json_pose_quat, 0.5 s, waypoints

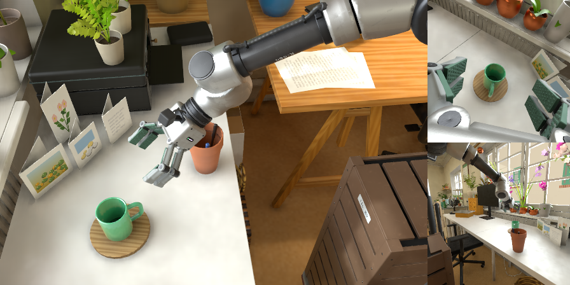R 329 748 231, -25 75 -61, 95 31 0, 104. Camera -195 641 871, 66 -5 -75, -10 -100 -1
{"arm": {"position": [0.329, 0.748, 0.231], "rotation": [0.358, -0.527, -0.725, -0.260], "gripper": 0.104}}

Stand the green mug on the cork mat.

{"arm": {"position": [0.329, 0.746, 0.232], "rotation": [0.358, -0.528, -0.726, -0.259]}}
